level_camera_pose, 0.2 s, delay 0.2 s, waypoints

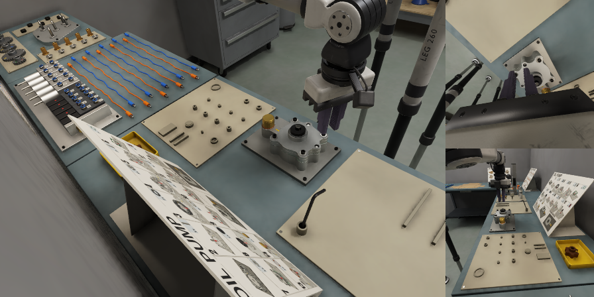R 166 412 448, -2 100 5, -94 0 -34, 18. Base. Camera 527, -9 71 70, 99 13 0
R542603362498600505406500466018 B500500500

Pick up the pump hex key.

R540599356493599507427500431018 B499500500
